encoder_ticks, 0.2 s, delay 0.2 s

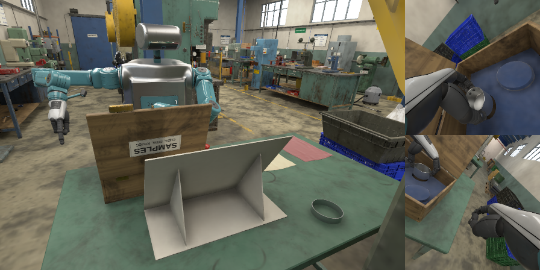R joints 89 95 -75 132 70 -65 43, 418 -386 159, 0 0 -100, 100 -2 0, 0, tips 33 78 95, 29 110 121, 6 40 64. L joints 74 0 -61 68 52 -67 6, 574 -96 73, 0 0 -100, -62 79 0, 53, tips 15 -12 124, 21 -80 125, 4 -80 126. Torso joints 280. Base. Camera 1305 -43 502, -90 22 -38, 23 97 2
3062,3133,1191,3551,2844,1314,2534,0,33,78,95,29,110,121,6,40,64,2889,2042,1351,2817,2638,1280,2112,53,15,-12,124,21,-80,125,4,-80,126,280,0,0,2048

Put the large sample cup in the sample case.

3062,3133,1191,3551,2844,1314,2534,0,33,78,95,29,111,121,5,41,64,2884,2045,1350,2820,2635,1283,2112,38,16,-32,121,20,-67,124,5,-72,124,280,0,0,2048
